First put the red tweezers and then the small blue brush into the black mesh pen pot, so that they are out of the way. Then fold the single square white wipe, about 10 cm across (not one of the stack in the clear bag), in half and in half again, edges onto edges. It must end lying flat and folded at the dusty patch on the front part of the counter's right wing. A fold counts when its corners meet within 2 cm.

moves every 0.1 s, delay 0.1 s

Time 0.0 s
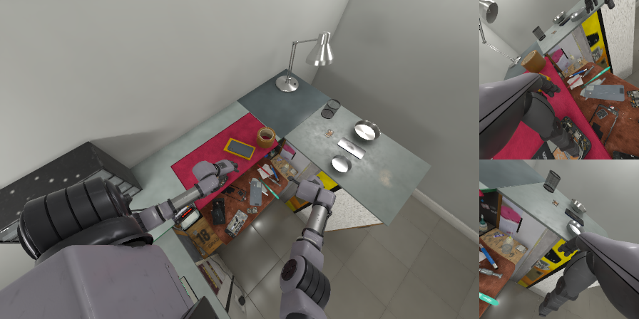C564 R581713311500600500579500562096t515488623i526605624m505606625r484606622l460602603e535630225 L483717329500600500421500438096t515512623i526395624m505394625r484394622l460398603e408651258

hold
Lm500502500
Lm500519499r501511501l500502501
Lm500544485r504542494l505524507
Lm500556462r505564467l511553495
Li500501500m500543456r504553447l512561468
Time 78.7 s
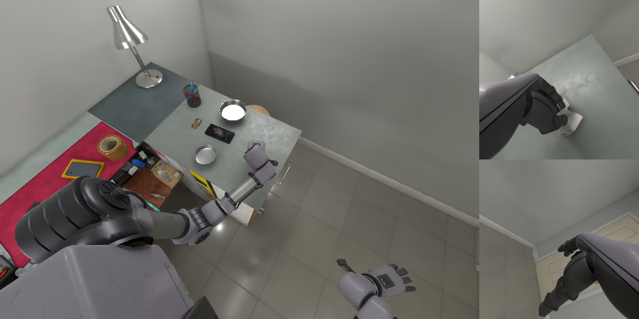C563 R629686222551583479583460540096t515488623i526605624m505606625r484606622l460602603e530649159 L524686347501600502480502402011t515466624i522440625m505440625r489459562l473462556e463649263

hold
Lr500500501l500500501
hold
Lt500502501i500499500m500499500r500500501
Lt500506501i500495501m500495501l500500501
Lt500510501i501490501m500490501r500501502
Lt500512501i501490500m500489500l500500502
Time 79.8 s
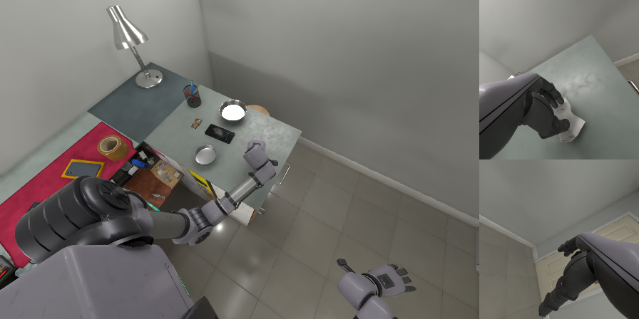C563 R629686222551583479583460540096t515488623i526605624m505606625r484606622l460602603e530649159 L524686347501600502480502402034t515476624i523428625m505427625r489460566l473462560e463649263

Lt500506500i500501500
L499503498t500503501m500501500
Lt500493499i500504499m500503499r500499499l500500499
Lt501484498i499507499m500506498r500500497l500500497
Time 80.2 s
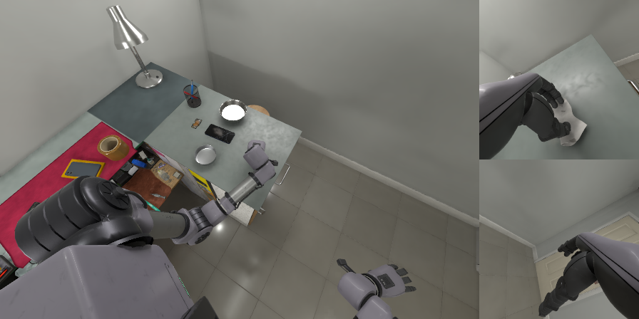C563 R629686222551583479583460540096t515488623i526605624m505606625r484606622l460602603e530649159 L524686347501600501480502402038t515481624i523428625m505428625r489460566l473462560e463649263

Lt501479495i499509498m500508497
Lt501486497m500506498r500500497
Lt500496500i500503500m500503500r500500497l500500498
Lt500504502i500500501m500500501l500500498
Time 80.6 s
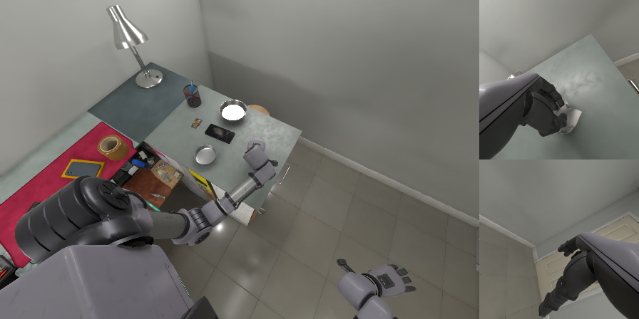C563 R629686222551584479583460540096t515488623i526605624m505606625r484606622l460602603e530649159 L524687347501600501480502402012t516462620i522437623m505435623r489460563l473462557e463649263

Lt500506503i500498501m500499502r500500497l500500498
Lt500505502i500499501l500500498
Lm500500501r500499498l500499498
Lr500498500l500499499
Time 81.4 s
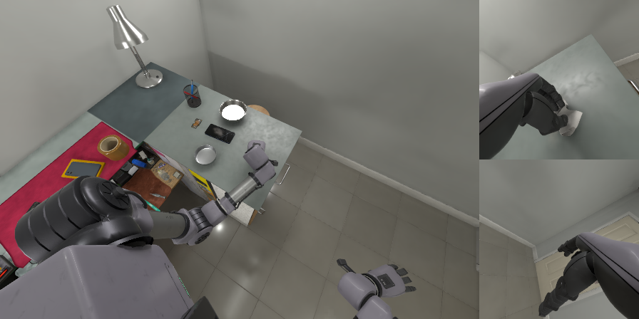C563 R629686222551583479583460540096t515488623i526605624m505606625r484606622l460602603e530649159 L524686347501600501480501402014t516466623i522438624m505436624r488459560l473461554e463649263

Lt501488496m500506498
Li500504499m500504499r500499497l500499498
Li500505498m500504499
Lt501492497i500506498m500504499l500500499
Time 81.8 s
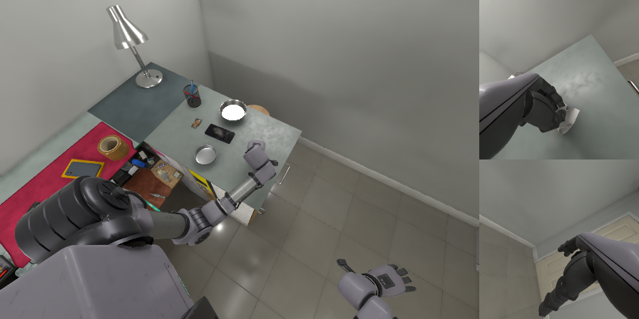C563 R629686222551583479583460540096t515488623i526605624m505606625r484606622l460602603e530649159 L524686347501600501480502402000t516457621i521442624m505442623r488458558l472460552e463649263

Lt500494498i500505499r500500499l500500499
Lt500497500i500504500m500502500
hold
Lm500502500
Lt500495499i500505499m500503500
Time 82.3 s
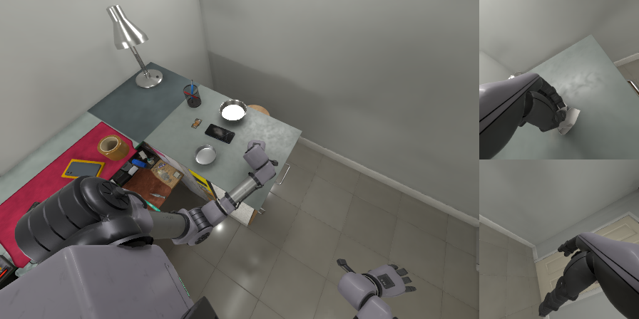C563 R629686222551583479583460540096t515488623i526605624m505606625r484606622l460602603e530649159 L524686347501600501480502402000t516458622i521443625m505443624r488457556l472460551e463649263

Lm500503499
hold
Lm500504499
Li500505498
hold
Lt500494498
L500499500
L500492500
L500485500
L500482500
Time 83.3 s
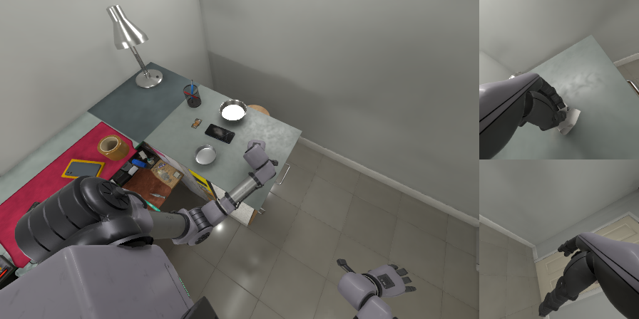C563 R629686222551583479583460540096t515488623i526605624m505606625r484606622l460602603e530649159 L524685347501600501480502402000t516458623i521443625m505445624r488457556l472460551e463649263

L500483500
L500489500
hold
hold
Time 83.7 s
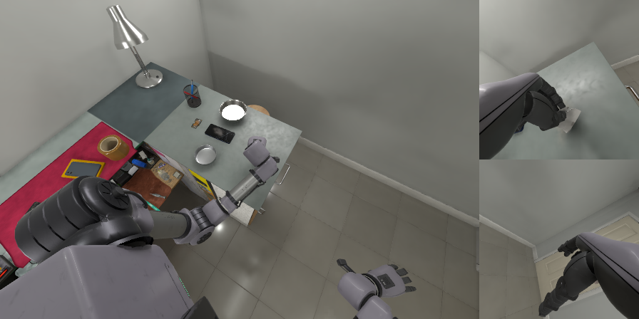C563 R629686222551583479583460540096t515488623i526605624m505606625r484606622l460602603e530649159 L524678347501600502480502402000t516458623i521443625m505445624r488457556l472460551e465649263

hold
L506499496501510500500
L513497492501521499500
L518496488501529499500
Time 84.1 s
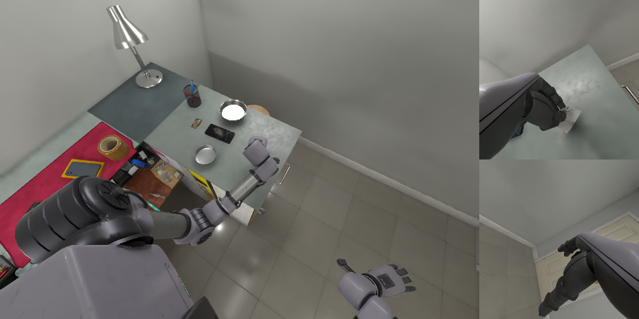C563 R629686222551583479583460540096t515488623i526605624m505606625r484606622l460602603e530649159 L525678346501600502470502405000t516458623i521443625m505445624r488457556l472460551e465649263

L521495487502534499500
L523495486502536498500
L523496485502537498500
L524496485501537497500
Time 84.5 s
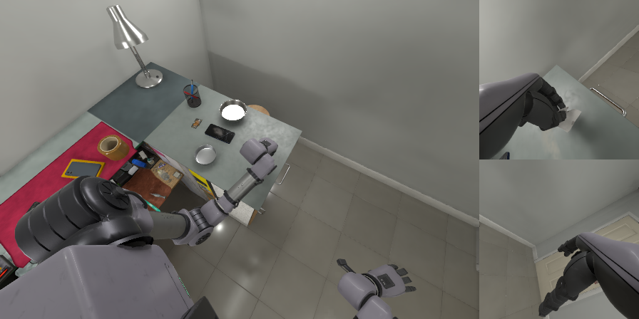C563 R629686222551583478583460540096t515488623i526605624m505606625r484606622l460602603e530649159 L534676340504600504429505430000t516458623i521443625m505445624r488457556l472460551e464649263

L525496485501537497500
L525497484500538496500
L526499483499537496500
L526500483499536496500
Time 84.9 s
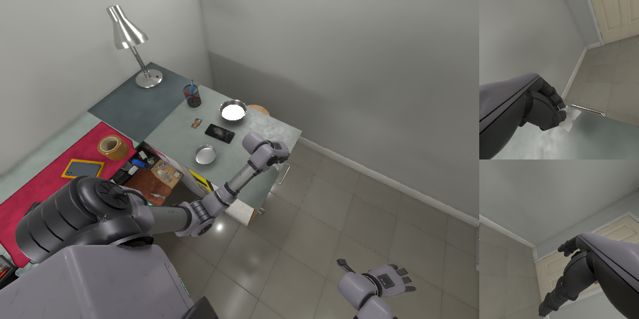C563 R629686222551583479583460540096t515488623i526605624m505606625r484606622l460602603e530649159 L545675333509600502403509477000t516458623i521444625m505445624r488457556l472460551e465648269

L527499483499537495500
L527499483499537495500
L525499484499534496500
L521499486499529497500
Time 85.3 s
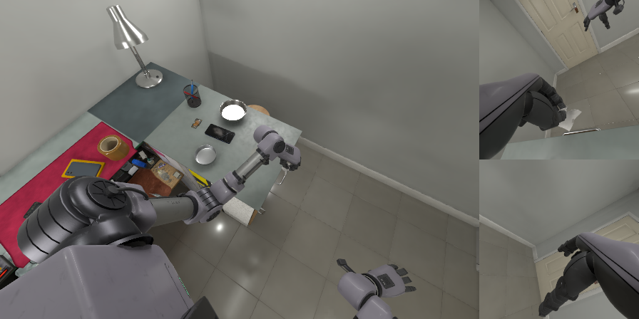C563 R629686222551583478583460540096t515488623i526605624m505606625r484606622l460602603e530649159 L556675325514599495406515529000t516458623i521444625m505445624r488457556l472460551e471644279

L515499490499521498500
L508500495499512498500
hold
L499500500500500500500
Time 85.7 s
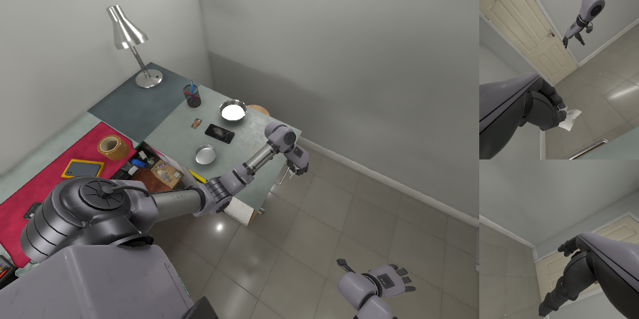C563 R629686222551583479583460540096t515488623i526605624m505606625r484606622l460602603e530649159 L562674322515598491417518552000t516458623i521444625m505445624r488457556l472460551e479639285

hold
hold
hold
hold
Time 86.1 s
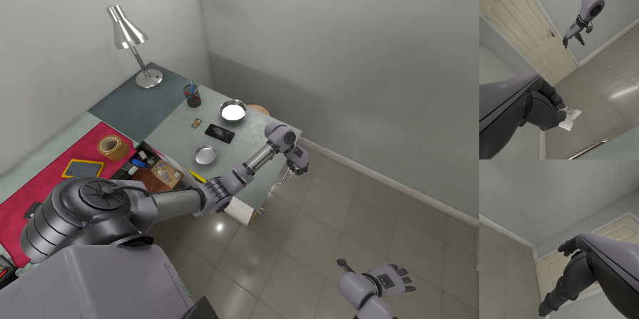C563 R629686222551583479583460540096t515488623i526605624m505606625r484606622l460602603e530649159 L562674322515598491417518552000t516458623i521444625m505445624r488457556l472460551e479639285

L500501500
hold
L500501500
hold
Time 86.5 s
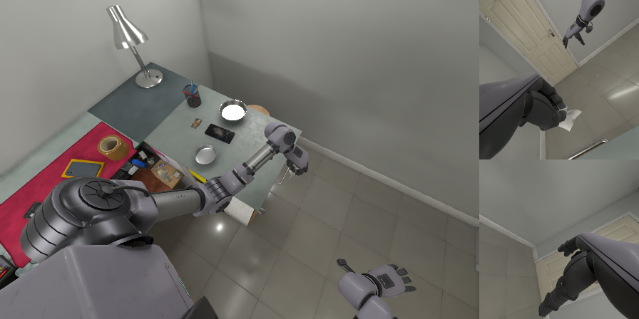C563 R629686222551583479583460540096t515488623i526605624m505606625r484606622l460602603e530649159 L562675322515598491416518552000t516458623i521444625m505445624r488457556l472460551e479639285

hold
hold
L488501507501500503500
L475502515503500505500
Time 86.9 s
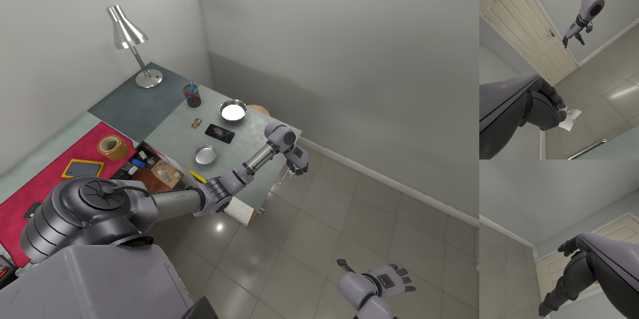C563 R629686222551583479583460540096t515488623i526605624m505606625r484606622l460602603e530649159 L561675322515598491416517552000t516458623i521444625m505445624r488457556l472460551e479639285

L466502521504500507500
L463502522504500508500
L462502523505500508500
L461503524505500508500
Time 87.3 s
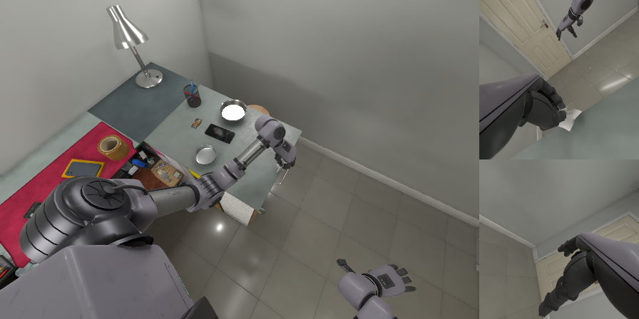C563 R629686222551584479583460540096t515488623i526605624m505606625r484606622l460602603e531649159 L546676331505600497415506553000t516458623i521444625m505445624r488457556l472460551e472640290

L462503523505500508500
L463504523505500509500
L463505523505500510500
L465506523505500510500
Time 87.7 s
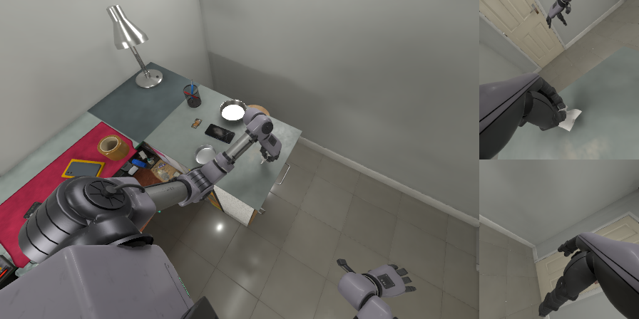C563 R629686222551584479583460540096t515488623i526605624m505606625r484606622l460602603e531649159 L530677341493600504415491552000t515458623i521444625m505445624r488457556l472460551e463641295

L474508518505500508500
L484510510504500505500
L495511503501500501500
L501511499498500497500
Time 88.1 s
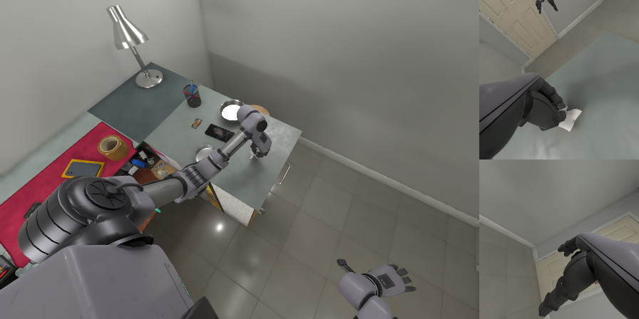C563 R629686222551583479583460540096t515488623i526605624m505606625r484606622l460602603e530649159 L520681348483598510416481551000t515458623i521444625m505445624r488457556l472460551e459641298

L504510498495500493500
L503509498494500490500
L502507499492500487500
L501506499492500486500
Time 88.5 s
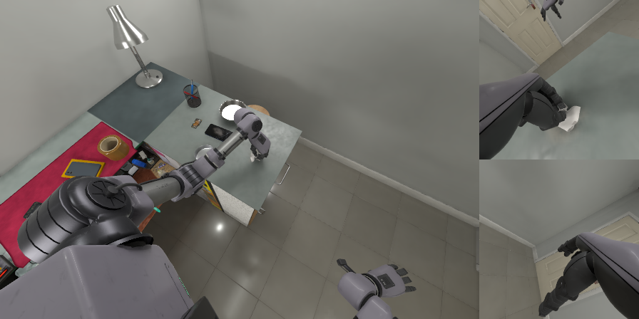C563 R629686222551584479583460540096t515488623i526605624m505606625r484606622l460602603e530649159 L522685347494600503415493553000t515458623i521444625m505445624r488457556l472460551e455641299

L500503500495500491500
L500502499498500496500i500505499
hold
hold
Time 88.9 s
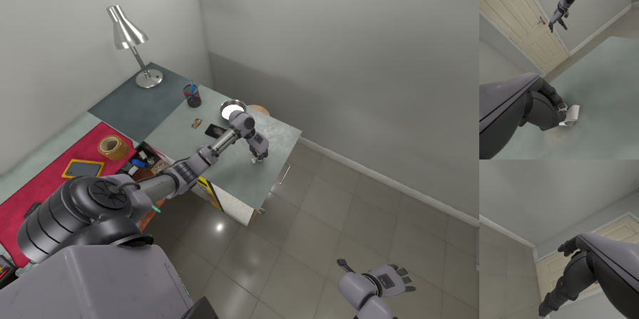C563 R629686222551583479583460540096t515488623i526605624m505606625r484606622l460602603e531649159 L522686346505600497415506553000t515459623i521444625m505445624r488457556l472460551e449640302

Lt501493498m500503499
Lt501494498m500502499
Lt500504500i500496500m500494500r500501503l500501502
Lt500518501i501485500m500483501r500501505l500501504
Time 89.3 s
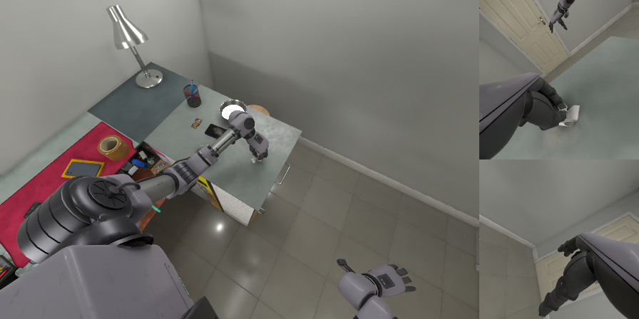C563 R629686222551583479583460540096t515488623i526605624m505606625r484606622l460602603e530649159 L522686346505600497415506553000t515459623i521444625m505445624r488457556l472460551e449640302

Lt500525501i502480500m500477501r500503508l501502507
Lt500522501i502482500r500502507l500502507
Lt500516500l500501504
L499501500t500511500l500500502
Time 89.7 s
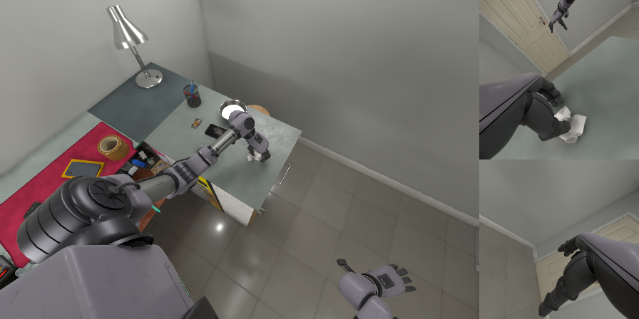C563 R629686222551583479583460540096t515488623i526605624m505606625r484606622l460602603e530649159 L522686346505600497415506553042t515481624i523424625m505423625r489460565l473462558e449640302

Lr500500501l500500501
Lt499506500
hold
Lt500501500
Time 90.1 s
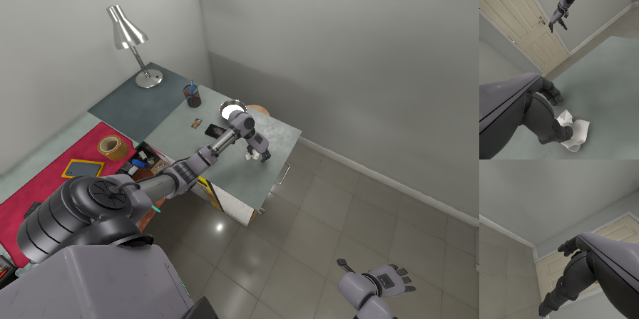C563 R629686222551583479583460540096t515488623i526605624m505606625r484606622l460602603e530649159 L522686346505600497415506553052t515489624i523422625m505422625r489460566l473462560e449640302

Lt500500501
Lt500499501
Lt500498501
Lt500497500
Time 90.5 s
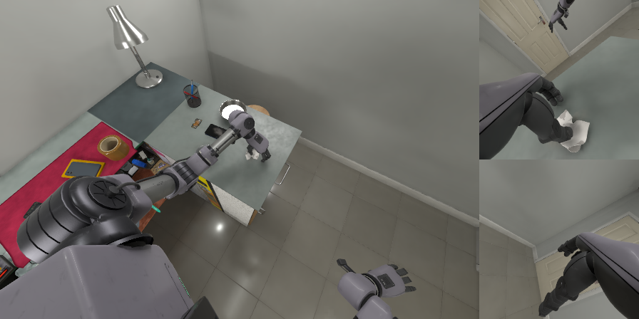C563 R629686222551583479583460540096t515488623i526605624m505606625r484606622l460602603e530649159 L522686346505600497415506553052t515489624i523422625m505422625r489460566l473462560e449640302

Lt500497500
Lt500497500
L500501499t501497500
hold
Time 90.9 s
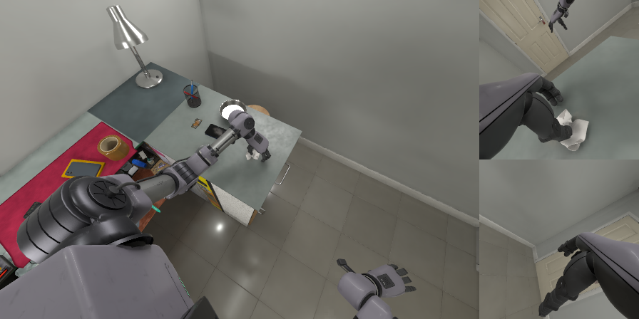C563 R629686222551584479583460540096t515488623i526605624m505606625r484606622l460602603e530649159 L522686346505600497415506553050t515486624i523422625m505422625r489460566l473462560e449640302

Lt501497500
hold
hold
L500497500
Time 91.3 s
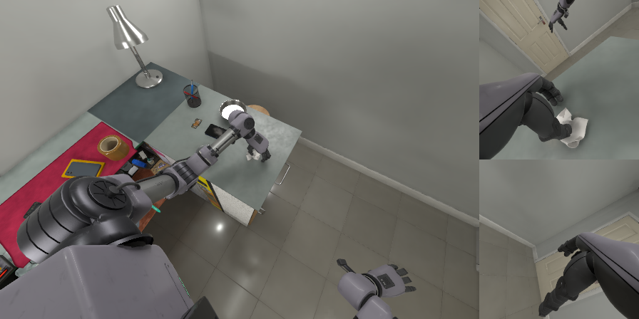C563 R629686222551584479583460540096t515488623i526605624m505606625r484606622l460602603e530649159 L522686346505600497415506553047t515484624i523422625m505422625r489460566l473462560e449640302

L500493500
L500491500500498500500t500501500
L500489501500495500500
L500485502500489501500
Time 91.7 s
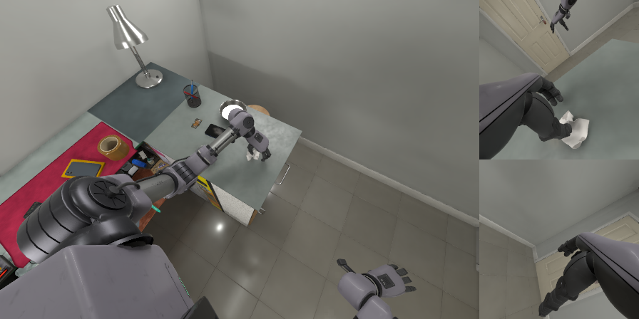C563 R629686222551584479583460540096t515488623i526605624m505606625r484606622l460602603e530649159 L522683346505600497414506551047t515483624i523422625m505422625r489460566l473462560e448640302

L500481503500484501500
L500481503500484501500
L499485502500486501500
L500491501
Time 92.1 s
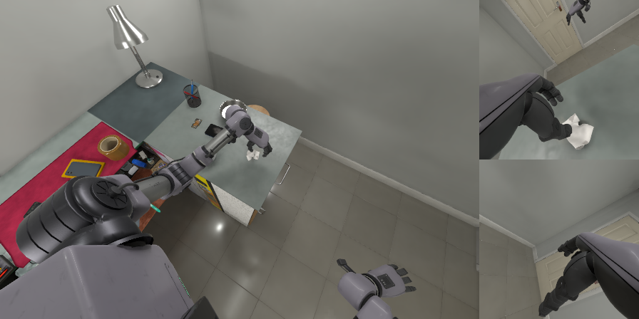C563 R629686222551584479583460540096t515488623i526605624m505606625r484606622l460602603e531649159 L522676348504600498405504532047t515484624i523422625m505422625r489460566l473462560e444641301

L500497500500497500500
hold
hold
L490504504502501506500
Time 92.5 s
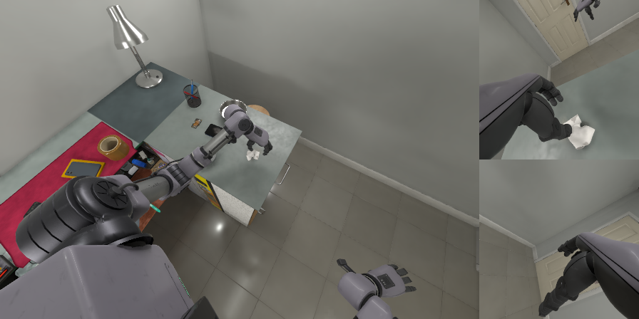C563 R629686222551583479583460540096t515488623i526605624m505606625r484606622l460602603e530649159 L522674348504600498404504527047t515484624i523422625m505422625r489460566l473462560e443641301

L481508509504502512500
L478509511505502515500
L479510509504501514500
L486511506503501509500
